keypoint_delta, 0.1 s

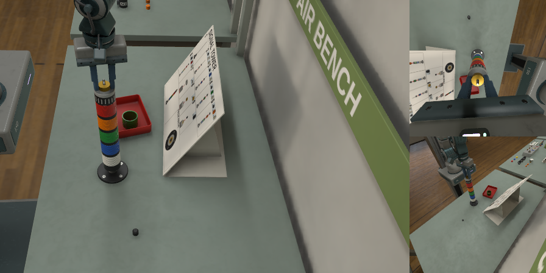R -183 667 805, 0 100 1, -96 0 -28, 27. Base. Camera 1000, 7 72 70, 100 -9 0

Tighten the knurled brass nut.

R503501497474500481524500515 B500500500
